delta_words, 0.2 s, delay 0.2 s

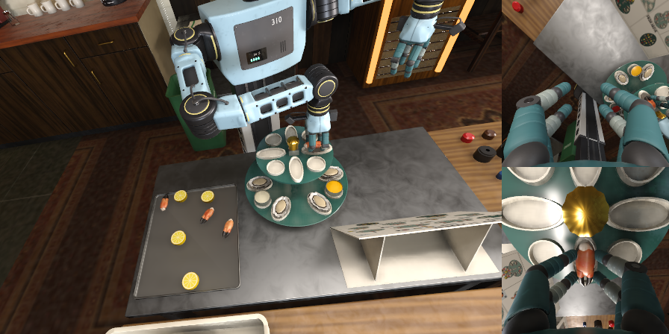R 119 584 553, 0 100 0, -1 0 100, 20, tips 19 -17 130, 19 19 131, -19 18 131, -19 -18 131. L 376 421 662, -1 100 0, -65 0 -76, 41, tips 18 29 131, 19 -28 132, -19 -28 131, -19 29 131. Base. Camera 824, -12 77 63, 99 15 0

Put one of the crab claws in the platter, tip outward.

R down 5 tipaway 0 close 15t500509497i500484494m500484494r500515494 L right 0 tipaway 0 open 1i500500500m500500500r500499500
